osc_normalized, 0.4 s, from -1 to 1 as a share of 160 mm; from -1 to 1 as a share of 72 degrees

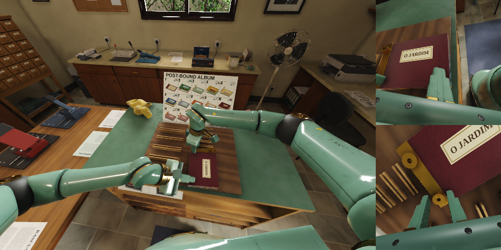R 464 -88 57, -1 1 -100, -84 54 1, 32. L 316 -47 56, 4 -77 -64, -84 32 -44, 0. Base. Head -7 46. Camera 124 -10 571, 69 -8 -72, -12 -99 0

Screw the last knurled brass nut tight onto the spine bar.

[-0.003, -0.001, 0.031, 0.000, 0.000, 0.000, 0.19, -0.001, -0.002, 0.013, 0.000, 0.000, 0.000, 1.00, 0.000, 0.000, 0.000, 0.000, 0.000]
